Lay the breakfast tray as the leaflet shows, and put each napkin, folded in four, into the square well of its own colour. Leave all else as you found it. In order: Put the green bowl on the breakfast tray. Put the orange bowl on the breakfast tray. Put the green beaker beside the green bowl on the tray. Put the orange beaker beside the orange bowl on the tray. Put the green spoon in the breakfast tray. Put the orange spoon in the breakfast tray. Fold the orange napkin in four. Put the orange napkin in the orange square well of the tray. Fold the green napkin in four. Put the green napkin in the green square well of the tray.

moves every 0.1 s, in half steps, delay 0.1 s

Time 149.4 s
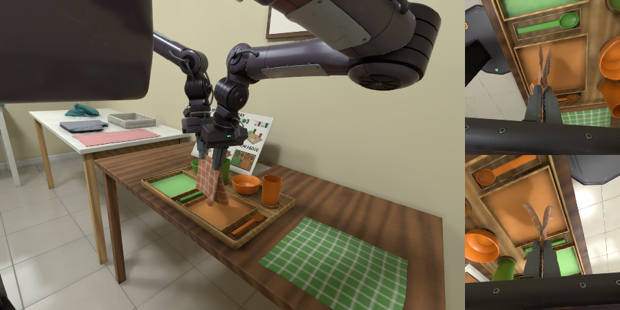C519 R493562400487597521415500447003e555487335 L482562419513597479584500554003e406460438

hold
hold
R499498498 L499498498
hold
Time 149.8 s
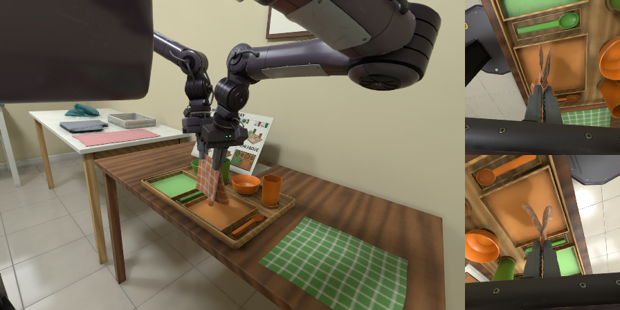C519 R493562401487597521415500447003e555487335 L482562419513597479584500554003e406460438

R502500500 L500500500
R507500504502498499500 L503500503500498498500
R513500507503494497500 L511502505503494497500
R518500511503492497500 L517502508505492495500
